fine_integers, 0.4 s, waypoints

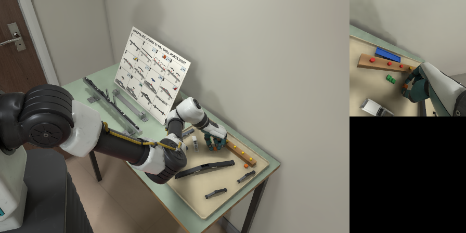R 259 -667 20, -21 2 -98, -10 -99 1, 6, tips 15 32 124, 15 63 126, 7 44 74, -10 40 66, -22 39 60. Base. Camera -462 -330 916, 71 -17 -68, -23 -97 0
25947,-66730,1956,-31150,1643,3331,619,1503,3208,12447,1531,6279,12594,655,4374,7430,-989,3977,6559,-2152,3910,5967,0,0,0

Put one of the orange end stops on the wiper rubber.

26126,-66095,2994,-31120,1262,3381,0,1512,3742,12449,1632,5486,12600,574,4360,7376,-994,3984,6501,-2124,3872,5938,-11,-5,-1
